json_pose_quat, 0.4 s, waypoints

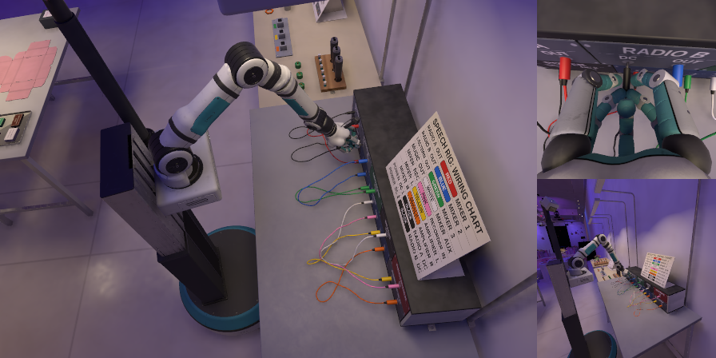R 701 88 983, 57 -6 -82, -73 -50 -47, 19, tips 0 -24 147, 23 -8 147, 5 5 142, 12 -17 93, -7 -4 143. Base. Camera 301 -763 2225, 3 54 -84, 96 -24 -13
{"arm": {"position": [0.701, 0.088, 0.983], "rotation": [0.123, -0.822, 0.484, -0.272], "gripper": 0.019, "thumb": [0.000, -0.024, 0.147], "index": [0.023, -0.008, 0.147], "middle": [0.005, 0.005, 0.142], "ring": [0.012, -0.017, 0.093], "little": [-0.007, -0.004, 0.143]}, "base": [0.000, 0.000, 0.000]}

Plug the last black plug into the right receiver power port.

{"arm": {"position": [0.705, 0.087, 0.983], "rotation": [0.123, -0.822, 0.485, -0.273], "gripper": 0.004, "thumb": [0.000, -0.025, 0.147], "middle": [0.000, 0.002, 0.139], "little": [-0.001, -0.001, 0.139]}}
